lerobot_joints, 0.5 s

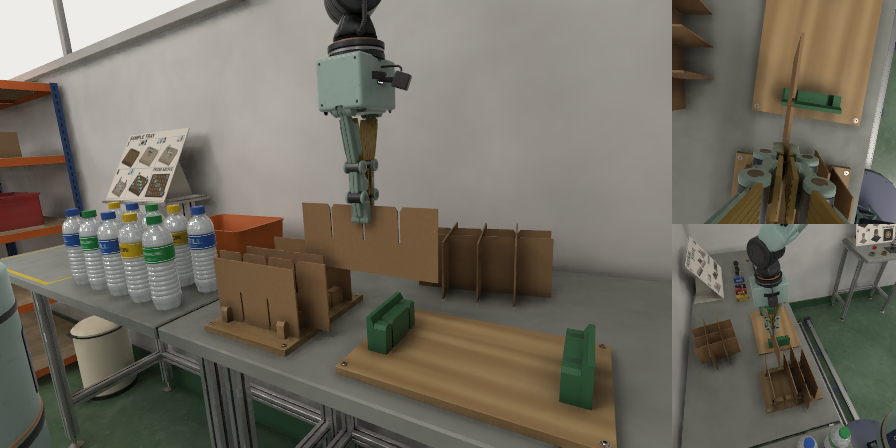R joints 48 30 110 1 40 41, 505 -516 212, 0 1 -100, -100 -1 0, 2. Torso joints 167. Camera -53 -844 325, 80 56 -20, 56 -83 -7
{"j1.pos": 47.6, "j2.pos": 30.4, "j3.pos": 109.7, "j4.pos": 0.7, "j5.pos": 40.5, "j6.pos": 41.0, "grip.pos": 1, "t1.pos": 166.5}

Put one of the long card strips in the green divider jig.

{"j1.pos": 52.0, "j2.pos": 34.3, "j3.pos": 101.4, "j4.pos": -0.1, "j5.pos": 44.2, "j6.pos": 37.2, "grip.pos": 0, "t1.pos": 166.5}
